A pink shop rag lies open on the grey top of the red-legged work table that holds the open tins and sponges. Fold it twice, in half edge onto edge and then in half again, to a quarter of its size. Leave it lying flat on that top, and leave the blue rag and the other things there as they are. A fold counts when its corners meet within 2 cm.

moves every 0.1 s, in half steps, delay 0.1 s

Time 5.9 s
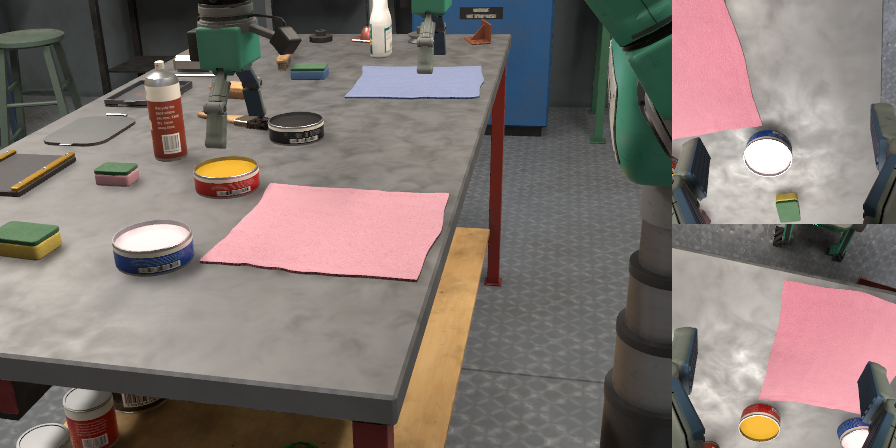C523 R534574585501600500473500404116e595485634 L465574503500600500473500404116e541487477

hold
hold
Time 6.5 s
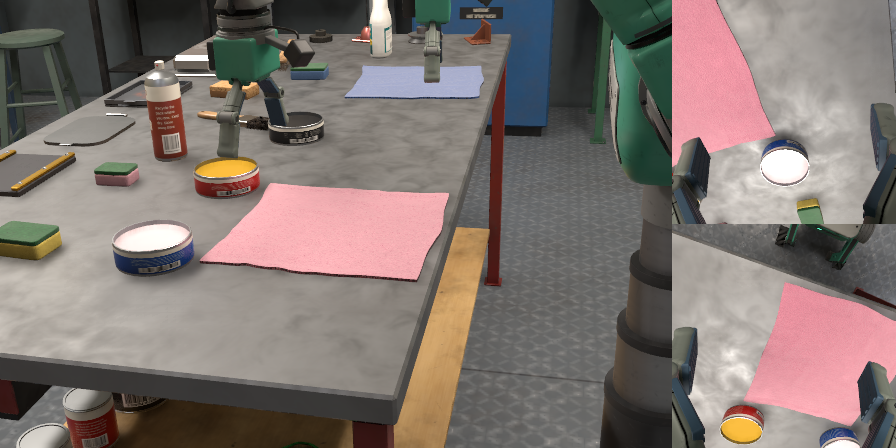C523 R535578585500600500485500401116e592486635 L470577504500600500461500408116e542486476

R504552496500444500460e459536521 L567552514500556500467
R504552496500444500460e459540519 L567552514500556500476
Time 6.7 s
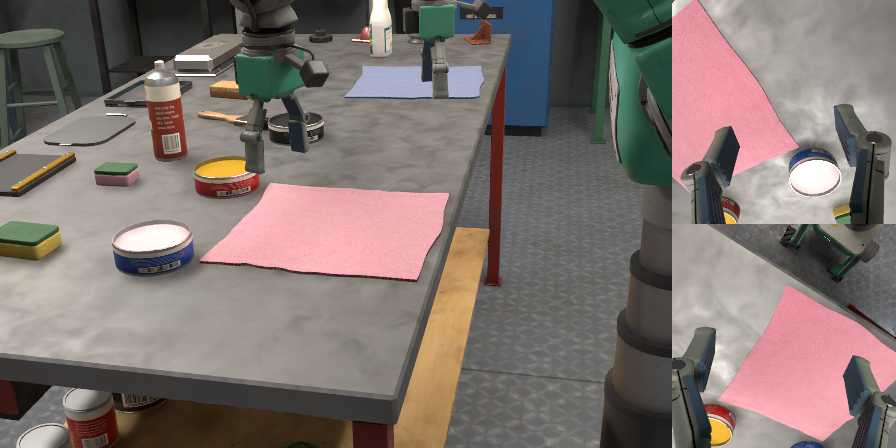C523 R535585585501600500511500401086e589489637 L478585506500600500439500421071e543485474

R502552496500444502479e460538515 L567552514500556500500
R503552494500444502477 L569552512500556500480
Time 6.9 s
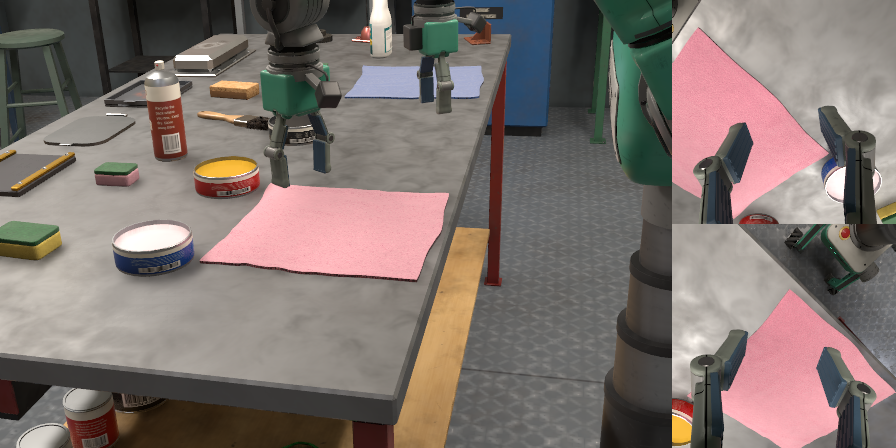C523 R535591584501600500532500405055e584493639 L485591507500600500423500436054e544485473

R505552495500444500500 L567552512500556500500
R504554496500444500488 L567552514502556500488
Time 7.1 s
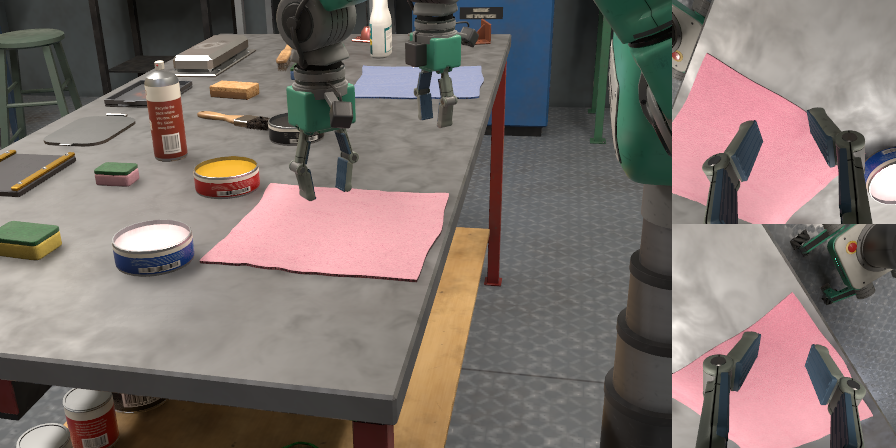C523 R535597584500600500552500415037e580497640 L493597509500600499411499454038e544484472

R502552496500444500500 L567552514502554498500
R502552496500446500500e465544510 L567552512500554498500
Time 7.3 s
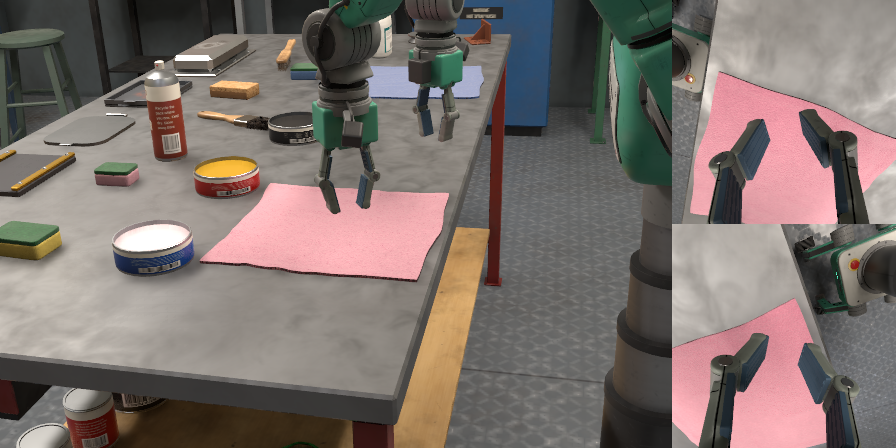C523 R535604583500600500569500428030e576501641 L500603510500600500404500474029e543485472

R504552496500444502500e467546510 L567554512500556500500
R504552496498446502500 L565552514500554500500
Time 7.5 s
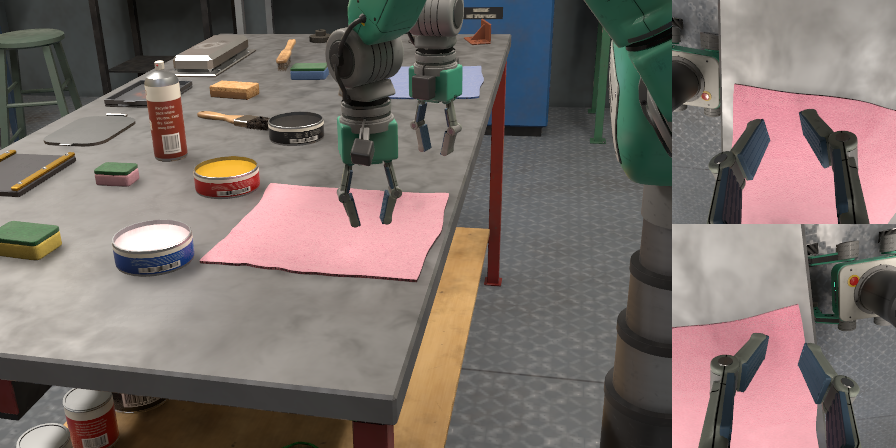C523 R535610583501600500583500444029e573505641 L507609512500600500400500494029e542486473

R504542496500454500500 L555544511500546500500
R502532498500464500500 L543534507500536500500
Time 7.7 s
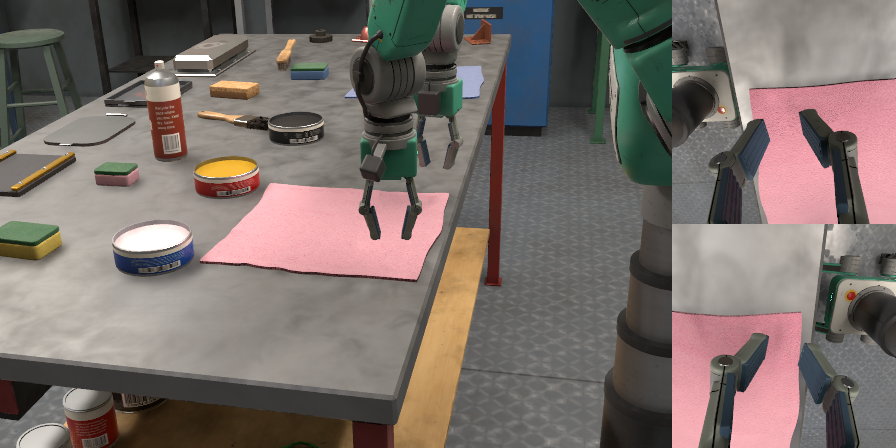C523 R536614583500600500591500458029e569510642 L512614513500600500400500510029e540488477

R500516498500480500500 L524518503500520500500
L510504501
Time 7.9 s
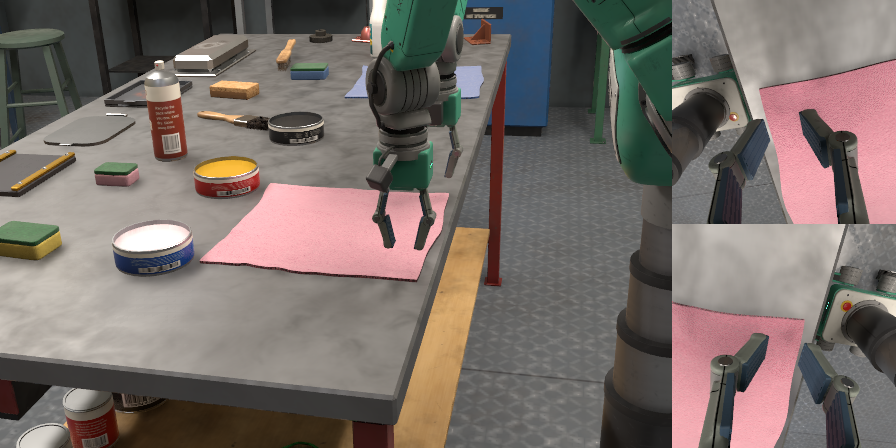C523 R536618582501600500596499471029e567512642 L517618514500600500403500524029e540489480

hold
hold
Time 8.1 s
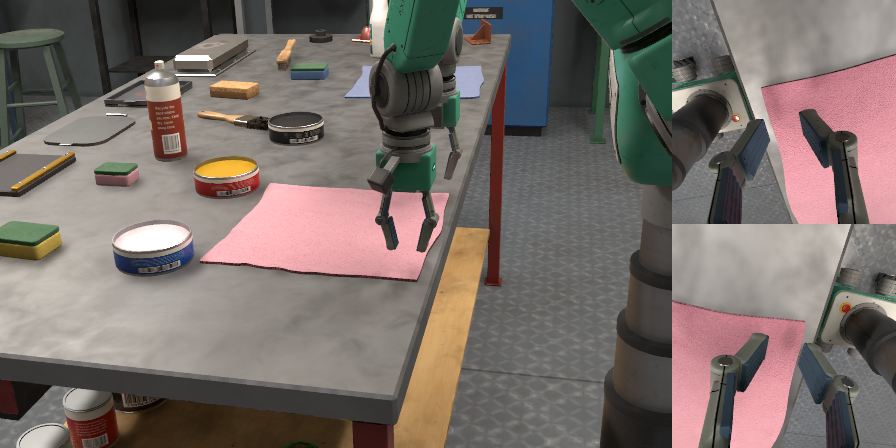C523 R536619583501600500596499474029e567513642 L518619514500600500404500527029e540489481

hold
R502498498
R504496496 L500496498
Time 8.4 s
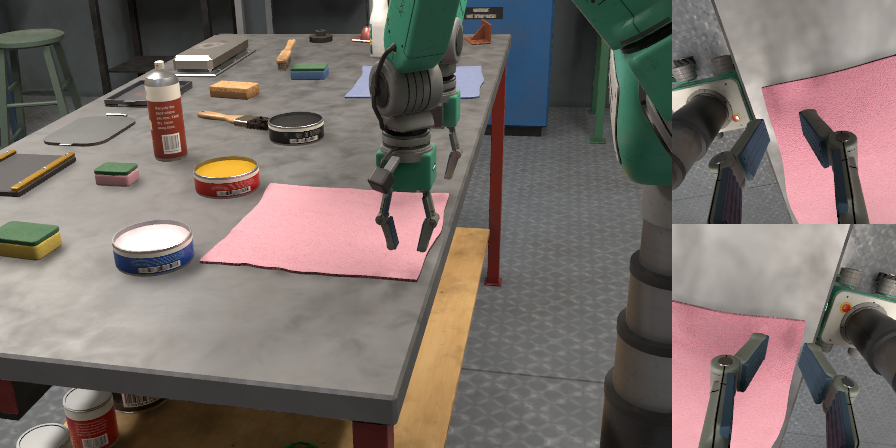C523 R536619582501600500596499473029e567513642 L518619514500600500404500526029e540489481

hold
L502496498
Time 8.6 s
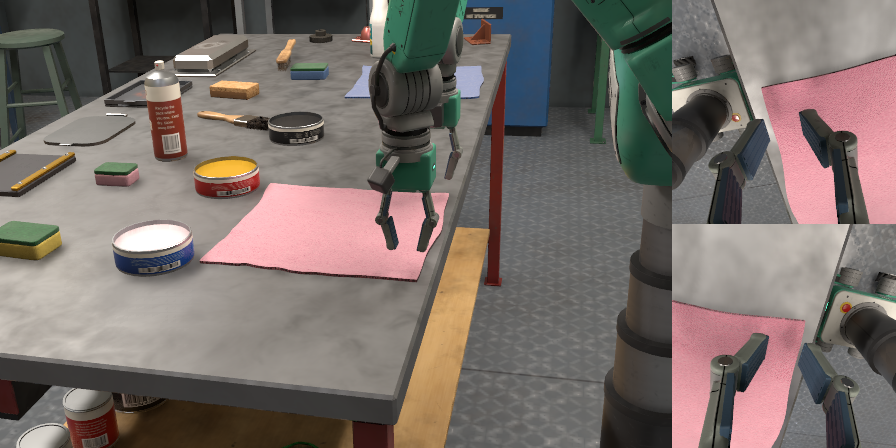C523 R536619582501600500596499473029e567513642 L518619514500600500404500526029e540489481

hold
hold
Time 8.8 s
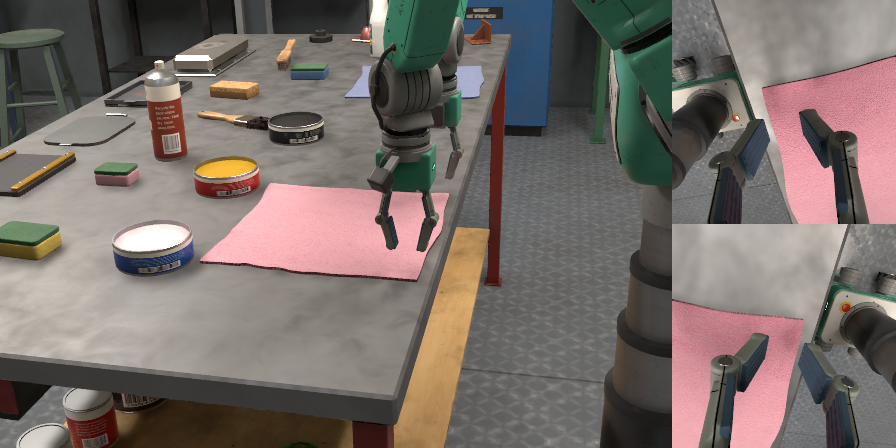C523 R536619582501600500596499473029e567512642 L518619514500600500404500526029e540489480

R500522498 L498520496
R498542498e475530493 L495542493
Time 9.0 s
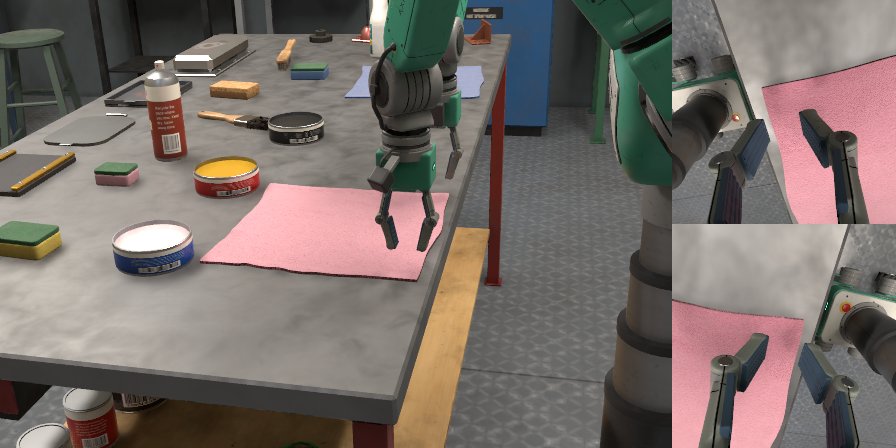C523 R536619582500600500596500473029e567513642 L518619514500600500404500526029e540489480

R496540498 L495542495
R498524500 L498526500
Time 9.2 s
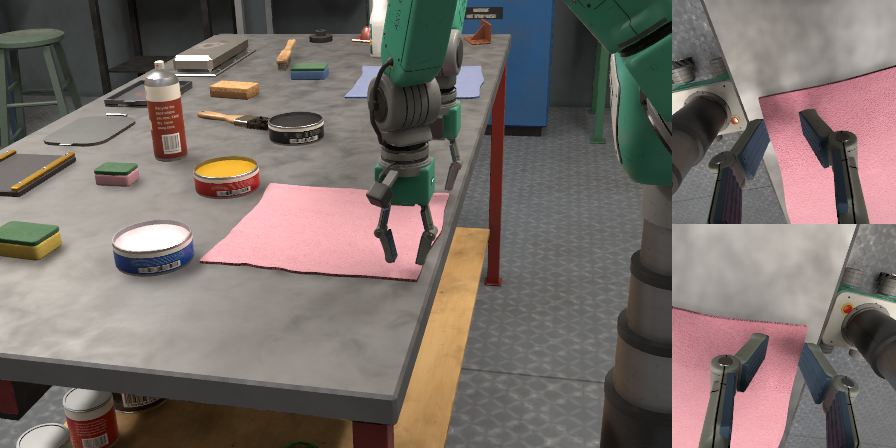C523 R536625582501600500596499473029e564515640 L517625513500600499404500526029e537492483

R502512498500500502500 L504512498
R504508498500500502491 L504506498500500500491
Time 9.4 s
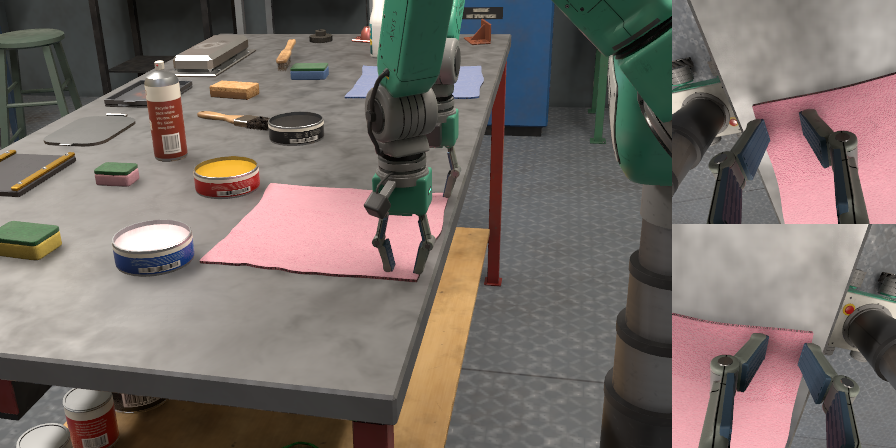C523 R535627582501600500596499473029e563517640 L517627513500600500404500526029e535494486

R500504500 L498504500
R494502501500500500490 L494502501500500500490
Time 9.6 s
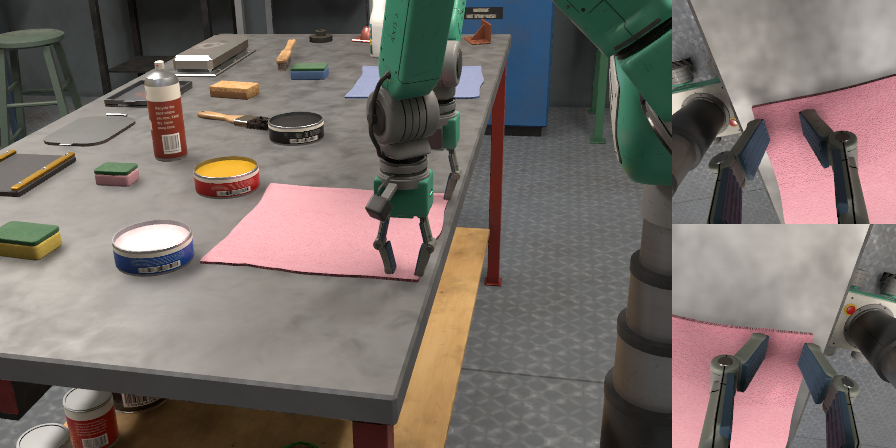C523 R535628582500600500596500473029e562517639 L517628513500600500404501526029e535495486

R490500503 L492500501502500500490
R492500503500500500490 L492500501500500500490
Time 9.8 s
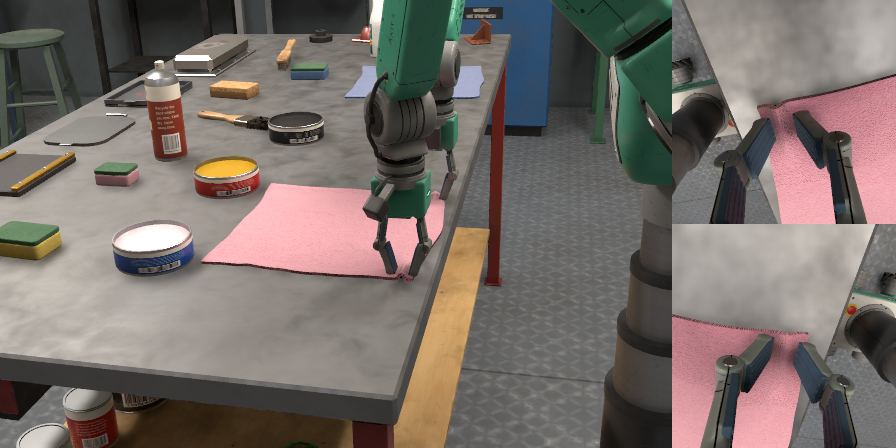C523 R535628582500600500596500473021e562518639 L516628514500600500404500526019e534495486

R492500503500500500490 L490500501500500502491
R494500503500500500494 L494500501500500500497
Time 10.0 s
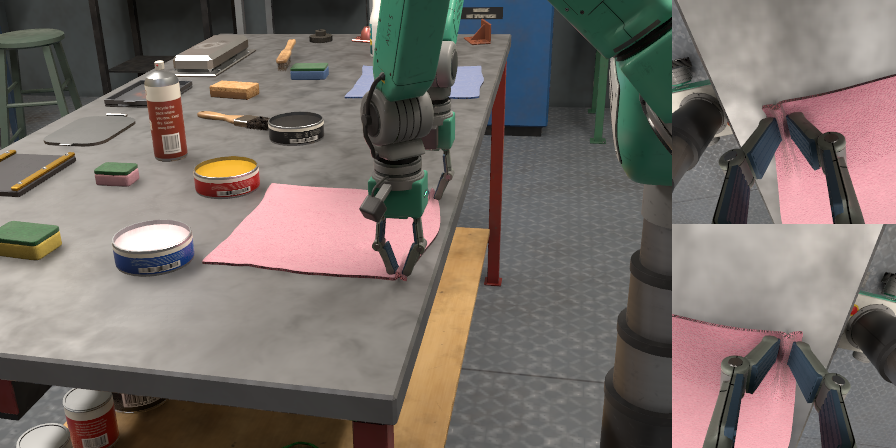C523 R533628582500600500596500474009e562518640 L515628514500600500404500526008e534496486

L496498500
hold
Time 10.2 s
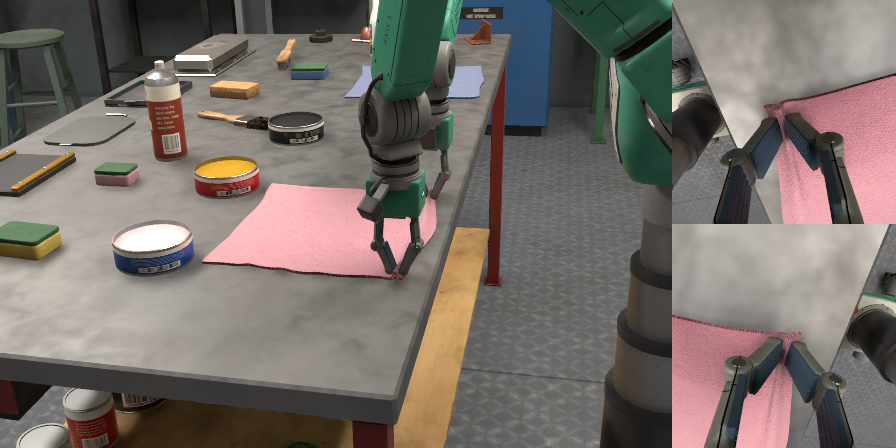C523 R533628583500600500596500474005e562518640 L514628514500600500404500526005e533496486

hold
hold
R500498500502500500490 L502500500500500502490
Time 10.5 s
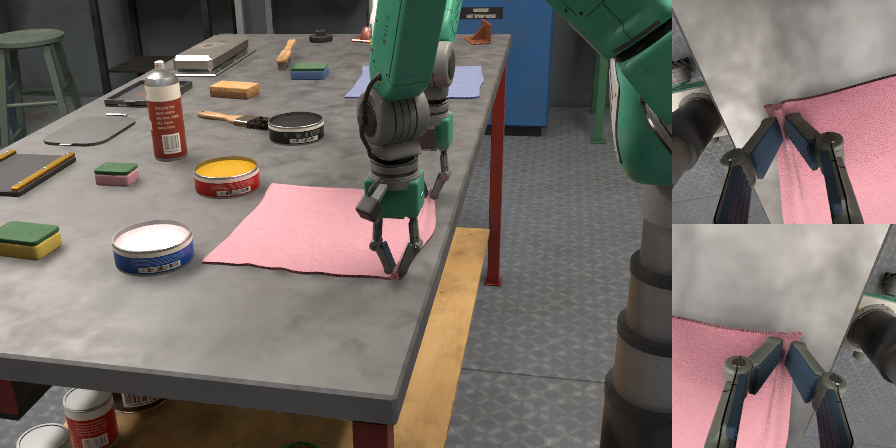C523 R533628583500600500596500474005e562518640 L514628514500600500404500526005e533496485

hold
R500500500500500500500
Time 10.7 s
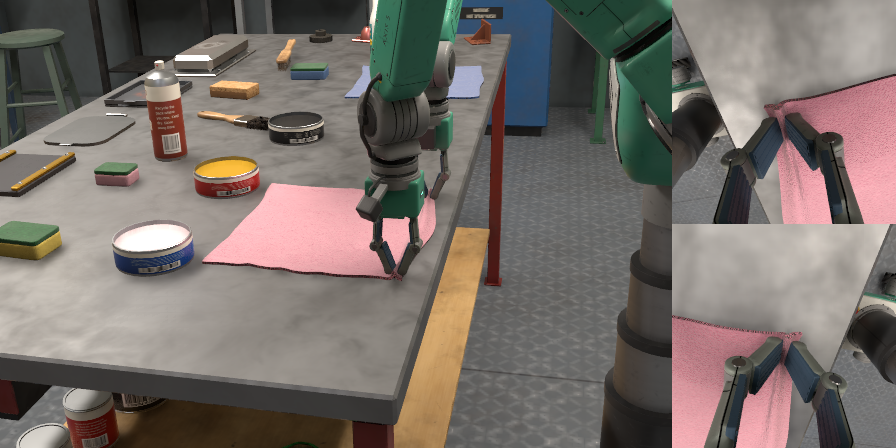C523 R533628583500600500596500474005e562518640 L514628514500600500404500526005e533496486

R502494500 L502494498
R508470497 L508470497
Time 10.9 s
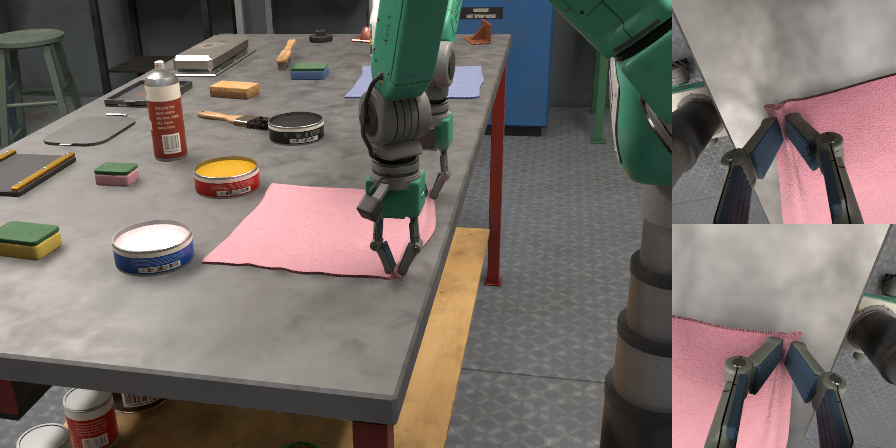C523 R533628582500600500596500474005e562518639 L514628514500600500404500526005e534496486

R519440494e527472513 L519440494
R533418490e538462519 L533418490
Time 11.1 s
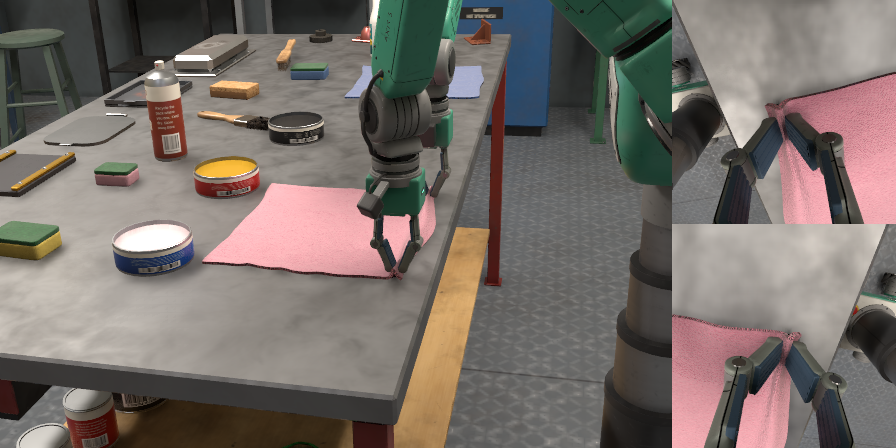C523 R533626582500600500596500473005e563517640 L514626514500600500404500526005e535494484

R544412487e542456517 L542412489
R544424487e539460513 L542422489
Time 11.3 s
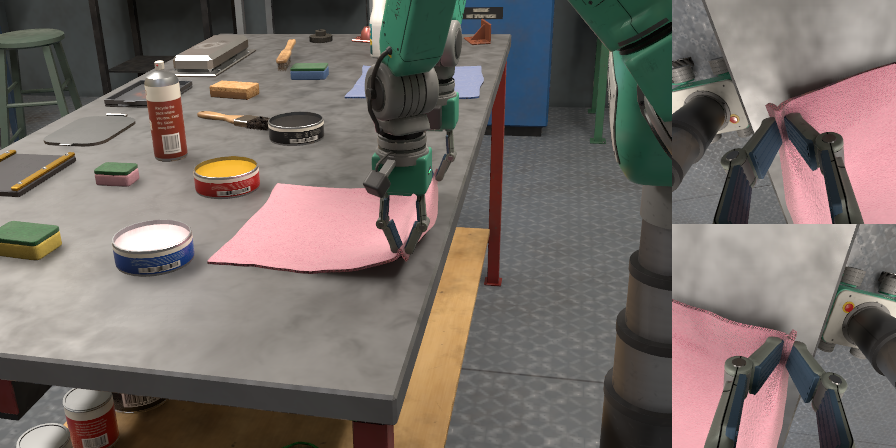C523 R536617582500600500596500473005e567512642 L517617513499600500404499526005e541488479

R540438489e533470510 L538438488
R535450490 L533450490
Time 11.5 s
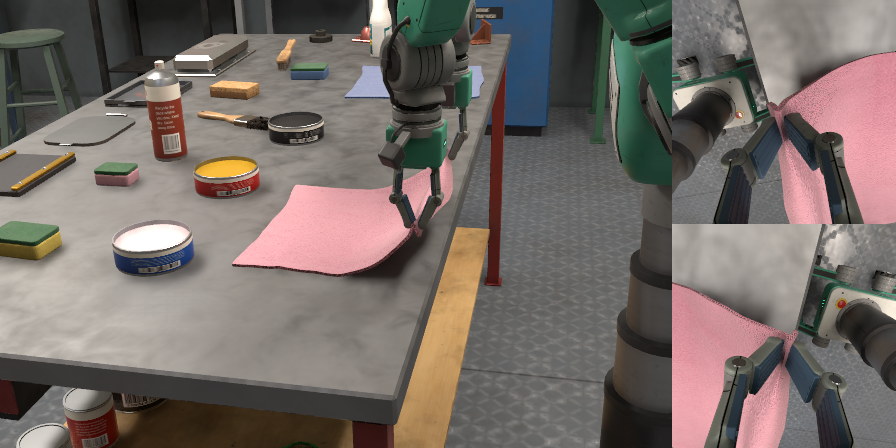C523 R540610581499600500596501474005e572507643 L521610512499600500404499526005e547482473

R533456492 L531458492
R531468492 L531468492
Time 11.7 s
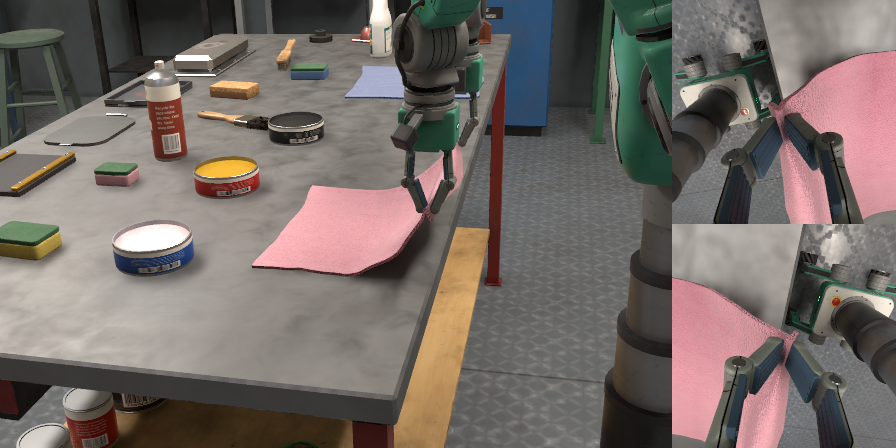C523 R545603579500600500596500474005e576504644 L526603511499600500404499526005e552479469

R527476491 L525476493
R515486494 L515486496
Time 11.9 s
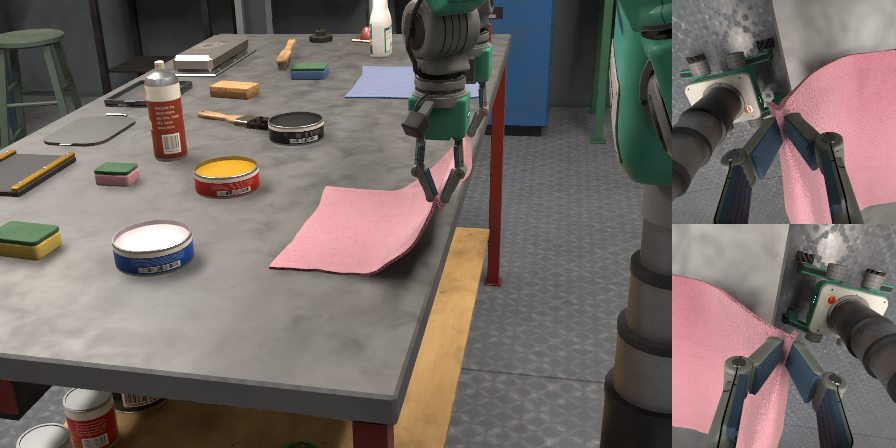C523 R547600579500600500596500473005e578501644 L528600510499600500404499526005e556477466

R506494499
hold
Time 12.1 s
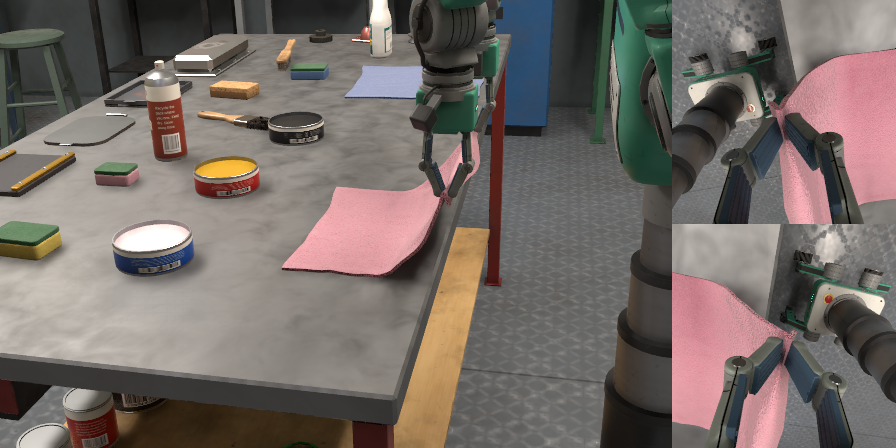C523 R550598578500600500596500474005e580500644 L531598509499600500404499526005e557476465

hold
hold
